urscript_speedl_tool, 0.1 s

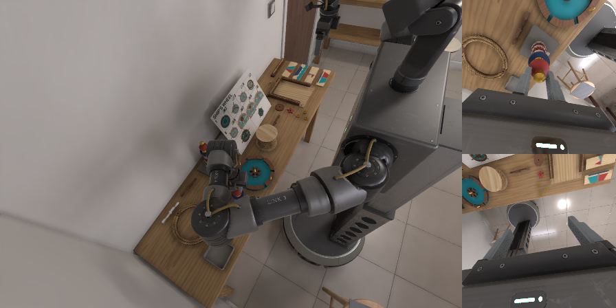R 307 615 910, 0 100 0, 49 0 87, 110. L -100 879 383, 1 100 -1, 99 -1 -15, 30. Base. Camera 1118, -12 84 53, 99 14 0

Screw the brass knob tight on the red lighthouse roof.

speedl(in_tool([0.000, 0.000, 0.000, 0.00, 0.00, 0.00]), a=5) # right
rq_move(0) # right
speedl(in_tool([0.009, 0.005, 0.001, -0.03, 0.02, -1.89]), a=5) # left
rq_move(186) # left
set_base([0.000, 0.000, 0.00])
